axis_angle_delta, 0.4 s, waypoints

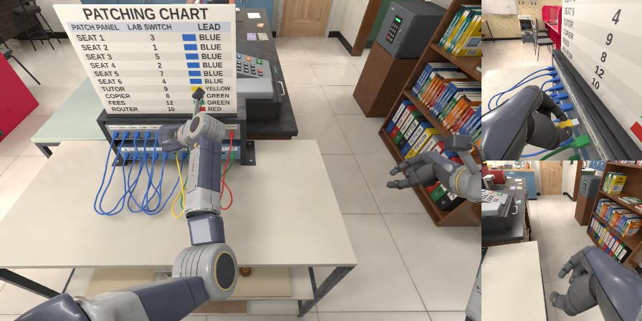R 458 -368 1061, 28 45 -85, 85 -53 0, 15, tips 15 26 124, 15 68 126, 6 43 74, -10 40 66, -21 39 60. L 676 202 997, 63 5 -78, 2 -100 -5, 3, tips 17 -34 125, 16 -57 126, 7 -46 63, -10 -43 56, -22 -42 50. Base. Head 0 47. Camera 113 -2 1493, 68 0 -73, 0 -100 0

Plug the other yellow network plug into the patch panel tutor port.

right position: 0.0 0.0 0.0; gripper: 1.5; thumb: 0.0 0.0 0.0; index: 0.0 0.0 0.0; middle: 0.0 0.0 0.0; ring: 0.0 0.0 0.0; little: 0.0 0.0 -0.1
left position: 0.5 0.0 0.1; gripper: 0.0; thumb: 0.0 -1.5 -0.5; index: 0.3 1.6 -0.6; middle: 0.0 0.0 0.0; ring: 0.0 0.0 0.0; little: 0.1 0.0 0.0
base: 0.0 0.0 0.0
head: -0.2 -0.1
